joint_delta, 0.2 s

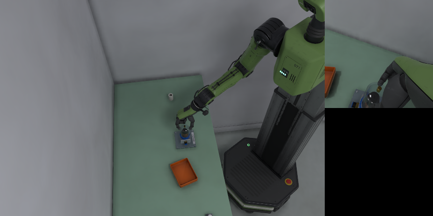R joints -11 20 110 -63 55, 444 -279 124, 16 20 -97, 77 -64 0, 28, tips 15 17 124, 15 76 125, 6 43 73, -10 40 65. Torso joints 854. Camera 966 388 1478, -30 -50 -81, -80 60 -7

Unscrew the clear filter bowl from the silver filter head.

R506496499490475484t502526494i503475493m500500498r500500498
